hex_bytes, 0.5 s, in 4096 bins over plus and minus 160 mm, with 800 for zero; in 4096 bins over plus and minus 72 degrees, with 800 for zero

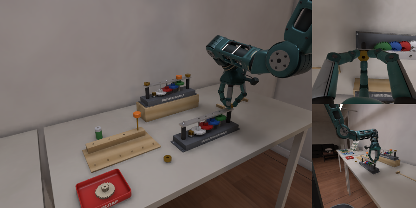R 292 348 772, 0 100 0, -100 0 -6, 20, tips 0 -19 151, 16 9 151, -15 9 151. Base. Camera 1257, -1 40 92, 100 3 0

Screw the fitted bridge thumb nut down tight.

800800800800800800CDB8007058559088A687D70089F87E800800800
